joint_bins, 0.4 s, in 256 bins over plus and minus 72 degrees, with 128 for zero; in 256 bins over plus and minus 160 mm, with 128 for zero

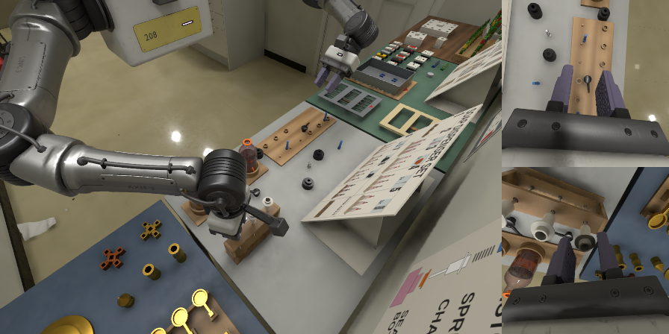R joints 76 36 -88 81 80 -82 15, 601 -222 143, 0 0 -100, 50 -87 0, 31. L joints 58 65 -67 105 117 -65 113, 470 270 206, -5 -70 -71, -100 7 0, 32. Torso joints 379. Base. Camera 789 -329 608, -47 41 -78, 69 73 -3

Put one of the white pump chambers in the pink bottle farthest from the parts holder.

128 128 128 128 128 128 128 56 128 128 128 128 128 128 128 88 128 128 128 128
